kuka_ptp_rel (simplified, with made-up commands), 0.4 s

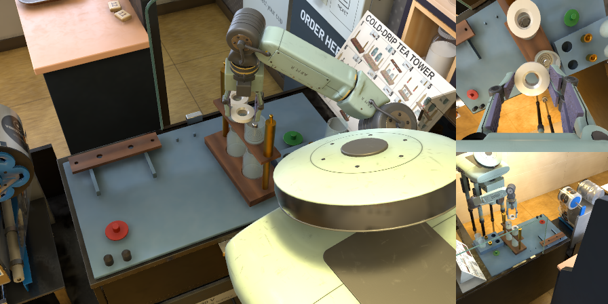R joints 75 112 -53 105 -63 114 77, 606 -115 285, 11 -7 -99, -56 -83 -1, 56. Torso joints 620. Base. Camera -127 382 1111, 57 -35 -74, -53 -85 0

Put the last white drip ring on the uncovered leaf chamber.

PTP_REL {A1 6.08, A2 0.41, A3 -3.43, A4 1.98, A5 -0.06, A6 -4.79, A7 -6.06}
GRIP(46.7)
